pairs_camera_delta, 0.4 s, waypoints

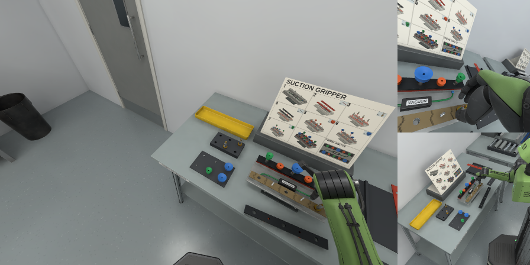R 425 224 580, 0 67 74, 95 -23 22, 23, tips 16 28 124, 24 66 126, 7 66 126, -10 40 66. Base. Camera 1597, 0 -67 -74

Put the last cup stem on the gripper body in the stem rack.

position x=+28 y=+24 z=-1 rotation rx=-0.2 ry=+7.9 rz=+8.1 grip=+1 thumb thumb_x=+0 thumb_y=-1 thumb_z=+0 index index_x=+0 index_y=+0 index_z=+0 ring ring_x=+0 ring_y=+0 ring_z=+0 | base forward=+0 left=+0 turn_left=+0.0
